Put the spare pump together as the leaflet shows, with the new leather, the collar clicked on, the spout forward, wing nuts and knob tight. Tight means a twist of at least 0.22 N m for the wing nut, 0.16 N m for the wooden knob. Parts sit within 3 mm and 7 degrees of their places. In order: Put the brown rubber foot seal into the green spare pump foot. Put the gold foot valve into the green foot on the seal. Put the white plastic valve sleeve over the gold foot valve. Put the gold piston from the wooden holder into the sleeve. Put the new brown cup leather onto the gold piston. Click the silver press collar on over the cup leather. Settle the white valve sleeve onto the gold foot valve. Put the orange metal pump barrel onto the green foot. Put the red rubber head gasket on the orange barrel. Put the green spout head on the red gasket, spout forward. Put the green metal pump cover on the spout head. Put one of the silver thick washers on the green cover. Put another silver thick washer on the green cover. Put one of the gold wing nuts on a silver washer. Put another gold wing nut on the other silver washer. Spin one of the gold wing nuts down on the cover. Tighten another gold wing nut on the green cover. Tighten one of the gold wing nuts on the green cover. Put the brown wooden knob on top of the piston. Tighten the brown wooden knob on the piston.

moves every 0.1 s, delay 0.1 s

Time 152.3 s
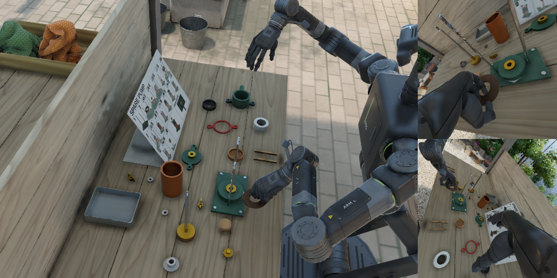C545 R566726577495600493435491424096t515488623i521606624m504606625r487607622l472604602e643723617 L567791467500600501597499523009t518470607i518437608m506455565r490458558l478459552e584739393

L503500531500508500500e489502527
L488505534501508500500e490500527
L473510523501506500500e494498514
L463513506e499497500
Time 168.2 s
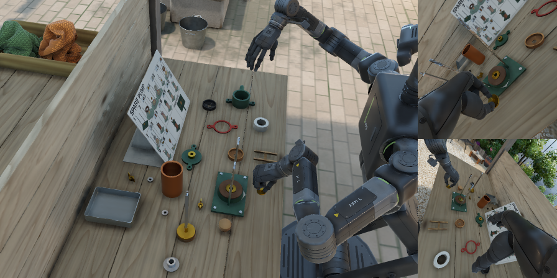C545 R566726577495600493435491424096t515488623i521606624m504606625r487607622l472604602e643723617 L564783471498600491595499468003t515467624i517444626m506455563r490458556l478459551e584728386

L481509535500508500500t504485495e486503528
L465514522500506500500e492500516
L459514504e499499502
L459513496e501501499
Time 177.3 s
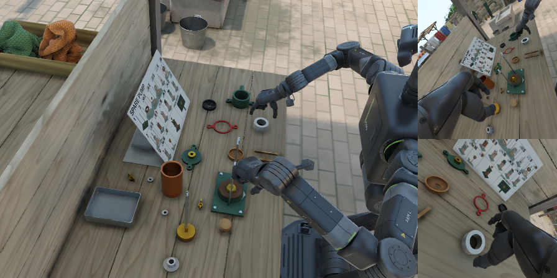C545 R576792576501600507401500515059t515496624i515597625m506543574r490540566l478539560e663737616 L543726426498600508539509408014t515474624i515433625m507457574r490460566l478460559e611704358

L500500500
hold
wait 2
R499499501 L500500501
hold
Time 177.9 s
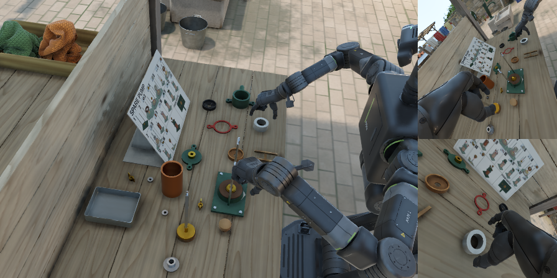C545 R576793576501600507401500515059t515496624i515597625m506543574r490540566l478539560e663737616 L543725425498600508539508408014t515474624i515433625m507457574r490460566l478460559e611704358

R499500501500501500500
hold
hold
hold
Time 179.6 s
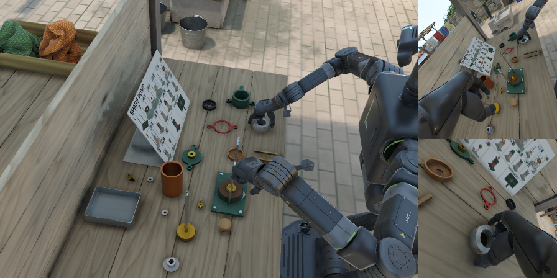C545 R576806577501600507401500515053t515500624i515592625m506543574r490540566l478539560e663742614 L543726425498600508539508408014t515474624i515433625m507457574r490460566l478460559e611705358

Rt500505500i500494500
Rt500505500i500494500
Rt500505500i500494500
Rt500505500i500494500
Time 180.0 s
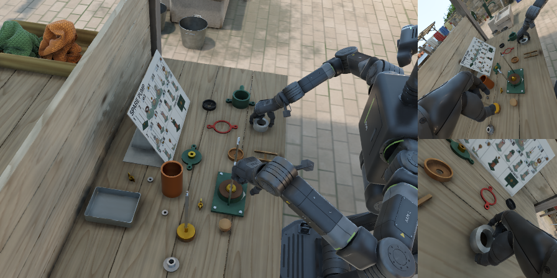C545 R576806577501600507401500515045t515505624i516586625m506543574r490540566l478539560e663742614 L543726425498600508539508408014t515474624i515433625m507457574r490460566l478460559e611705358

Rt499504500i499494500
Rt500499500i500495500
Rt500505500i500494500m500500499r500500499l501500499
Rt501513499i501489499m500500497r500500497l501500497
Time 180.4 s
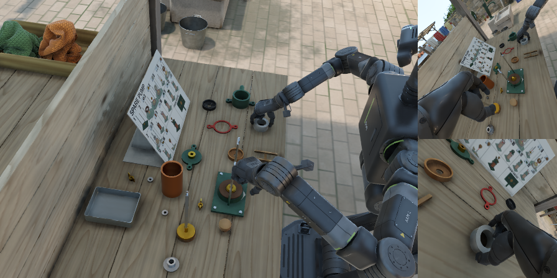C545 R576806577501600507401500515041t515506624i515581625m506543574r490540566l479539560e663742614 L543726425498600508539508408014t515474624i515433625m507457574r490460566l478460559e611705358

Rt501520498i501484498
Rt501519499m500500497r500500497l501500497
Rt501520498i502481497m500500497r500500497l501500497
Rm500500497r500500497
Rt501519498m500500497r500500497l500500498
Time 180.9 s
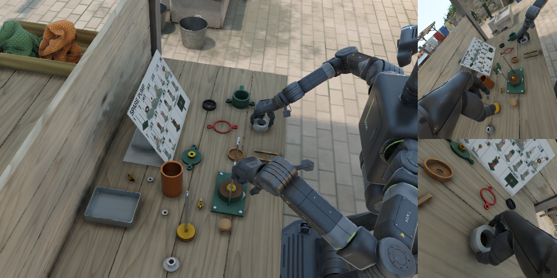C545 R576806577501600507401500515039t515509624i515581625m506544570r490540562l479539556e663742614 L543726425498600508539508408014t515474624i515433625m507457574r490460566l478460559e611705358

Rm500500497r500500497l500500498
hold
Rm500500497r500501498l500501498
R500498501
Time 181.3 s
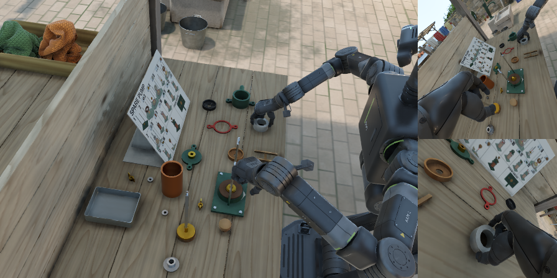C545 R576806577501600507401500515039t515509624i515581625m506544566r491540558l479539553e663742614 L543726425498600508539508408014t515474624i515433625m507457574r490460566l478460559e611705358

R500490503
R500481504m500501498r499501499l500501499
R499472495
R497470482500499499500
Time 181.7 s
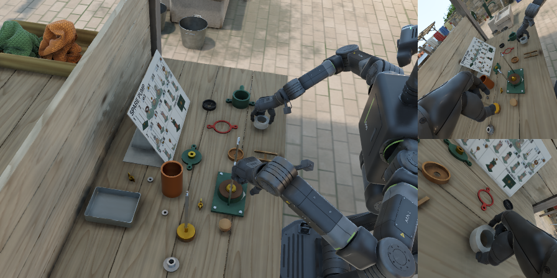C545 R576800577501600507401500515039t515509624i515581625m506544563r490541557l478541551e663739616 L543726425498600508539508408014t515474624i515433625m507457574r490460566l478460559e611705358

R492476464500498499500r500502499l500501500
R489485451500497500500
R489491444500497500500
R490492445500497500500e461530472
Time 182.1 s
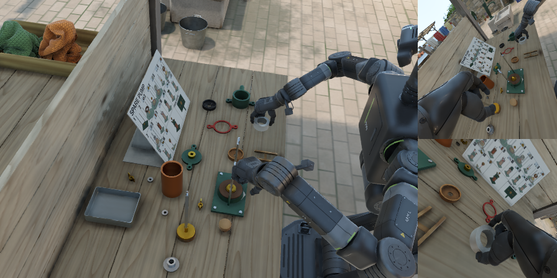C545 R572793560501600507401500511039t515509624i515581625m506545563r490543556l478542551e652750609 L543726425498600508539508408014t515474624i515433625m507457574r490460566l478460559e611705358

R490491445500496500500e459526470
R490492446500496500500e459523467
R490492445500496500500e459521462
R489492445500496500500
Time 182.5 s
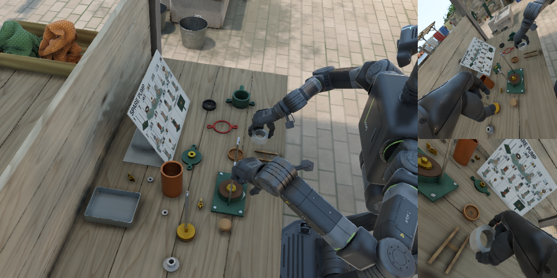C545 R568790537501600508400501506039t515509624i515581625m506545563r490543556l478542551e635760595 L543726425498600508539508408014t515474624i515433625m507457574r490460566l478460559e611705358

R491491446500495500500
R494491446500495500500
R497489445500495500500
R499490444500495500500e469504456
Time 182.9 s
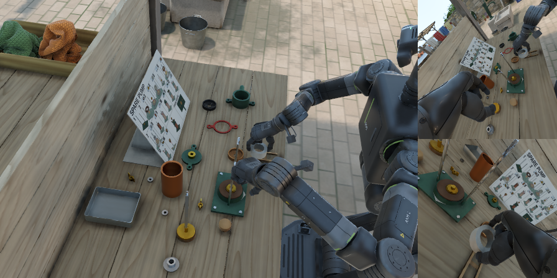C545 R566787517501600508400501500039t515509624i515581625m506545563r490543556l478542551e624764582 L543726425498600508539508408014t515474624i515433625m507457574r490460566l478460559e611704358

R499490444500495500500e471501456
R499490447499495501500e475499456
R500490456499496501500e481499462
R502492465e486498469
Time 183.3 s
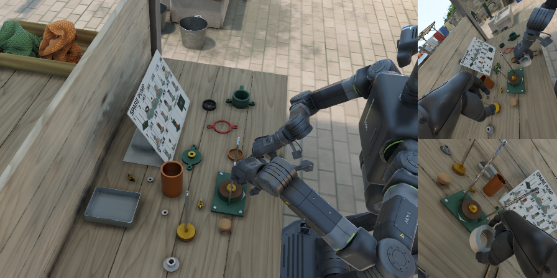C545 R565783495500600508400500493039t515509624i515581625m506545563r490543556l478542551e613765564 L543726425498600508539508408014t515474624i515433625m507457574r490460566l478460559e611704358

R502493471500498500500
R500495472500498500500
R488499471499497500500
R474504473
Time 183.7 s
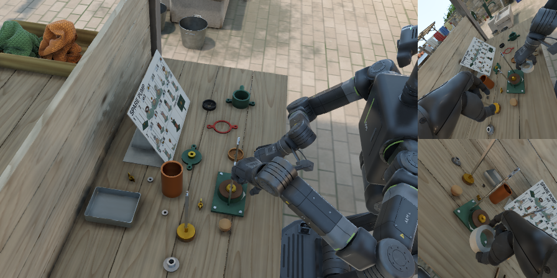C545 R565781482500600508400501490039t515509624i515581625m506545563r490543556l478542551e608764552 L543726425498600508539508408014t515474624i515433625m507457574r490460566l478460559e611704358

R465510490
R462515507500499501500 L500499501
R463516515
R465514513
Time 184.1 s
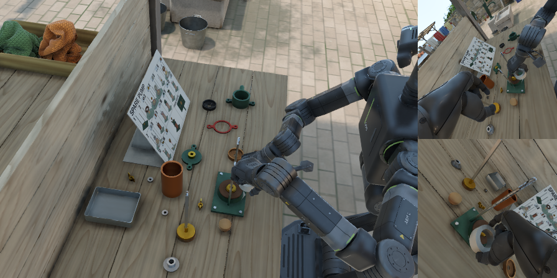C545 R551786479500600508401501488039t515509624i515581625m506545563r490543556l478542551e605761547 L543726425498600508539508408014t515474624i515433625m507457574r490460566l478460559e611704358

R471511509
R478509507e496494500
R488505504e497495501
hold
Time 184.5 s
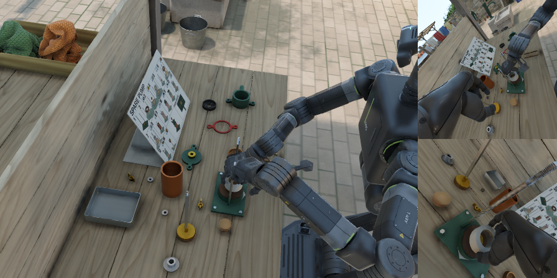C545 R540791482500600508401500488039t515509624i515581625m506545563r490543556l478542551e604759547 L543726425498600508539508408014t515474624i515433625m507457574r490460566l478460559e611704358

hold
hold
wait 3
R502499501
hold
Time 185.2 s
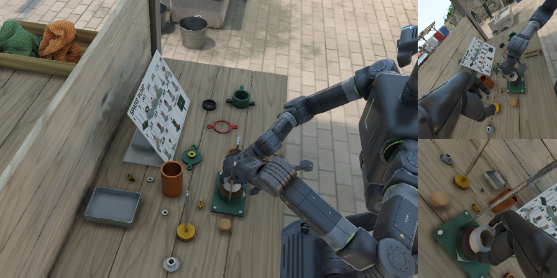C545 R539791482499600508401500488039t515509624i515581625m506545563r490543556l478542551e603759548 L543726425498600508539508408014t515474624i515433625m507457574r490460566l478460559e611704358

hold
hold
R500500502
R499502502
R499504502
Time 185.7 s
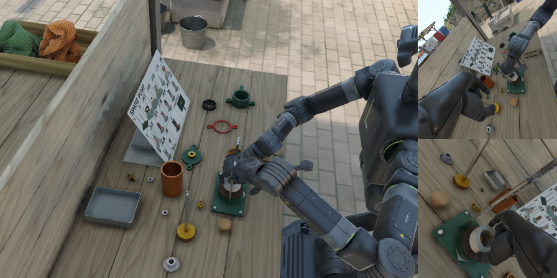C545 R539792482499600508401500488039t515509624i515581625m506545563r490543556l478542551e604759548 L543726425498600508539508408014t515474624i515433625m507457574r490460566l478460559e611704358

R500505502
R502505501
R502505501
R501504500
